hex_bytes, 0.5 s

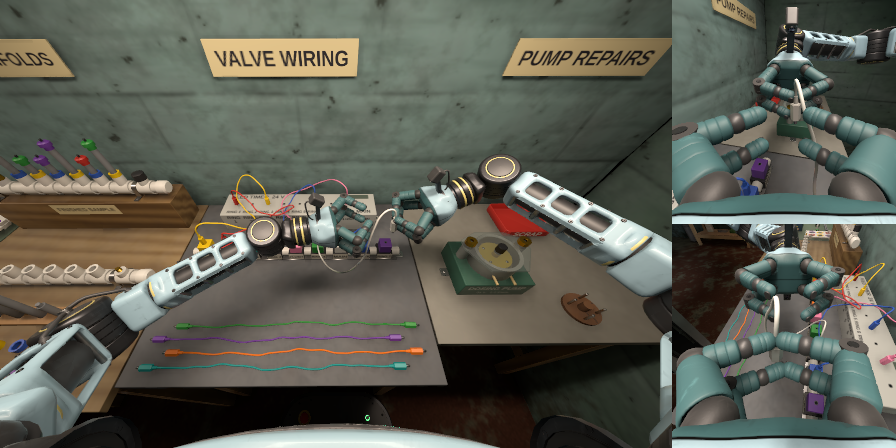R 116 365 320, -88 44 -16, -18 0 98, 0, tips 18 -14 107, 19 0 107, -19 5 110, -19 -4 110. L 77 354 321, 98 -2 19, 19 -1 -98, 30, tips 19 24 110, 19 -23 109, -19 -23 110, -19 23 109. Base. Head 0 49. Camera 590, 0 75 66, 100 0 0

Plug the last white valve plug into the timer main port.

7FC8007FD800800800FEB8008008008008008008008008008008008006A88B0A367A989B786EB58008138198007C88368007C382B800837836800800800800800
